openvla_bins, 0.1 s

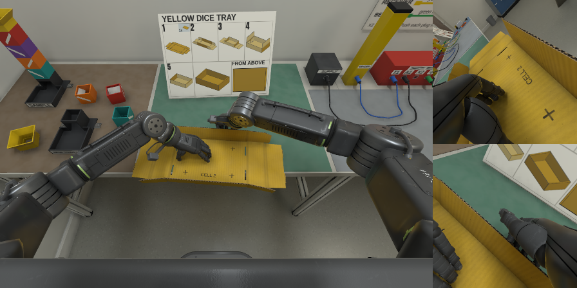R 14 -26 703, -22 73 65, -13 -68 72, 0, tips 54 80 67, 20 68 88, 4 70 94, -11 66 89, -26 57 76. L -78 51 694, 2 53 85, -100 -1 3, 81, tips 14 7 103, 18 -89 104, 2 -91 105, -11 -90 102, -24 -88 86. Base. Head 0 57. Camera 1425, 0 -54 -84

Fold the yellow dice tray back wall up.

128 128 128 128 128 128 0 128 128 128 128 128 128 128 128 128 128 128 128 128 128 128 128 128 128 128 128 128 221 128 128 128 128 128 128 129 129 128 128 128 128 128 128 128 128 128 128 128 128
